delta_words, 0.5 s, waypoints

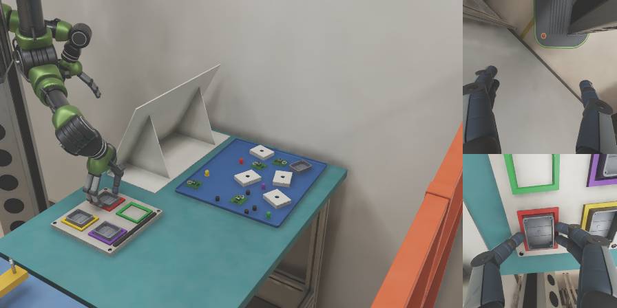R -345 799 1135, -1 100 -2, -53 -2 -85, 49, tips 0 -34 145, 12 33 147, -12 33 147. L -570 750 1708, 12 99 1, -99 12 -12, 126, tips 0 75 145, 12 -74 147, -12 -74 147. Base. Camera 1695, 0 50 86, 100 -1 0

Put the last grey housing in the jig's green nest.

R right 3 up 13 near 1 open 4t500498500i500502500m500502500 L right 0 tipaway 0 B500500500
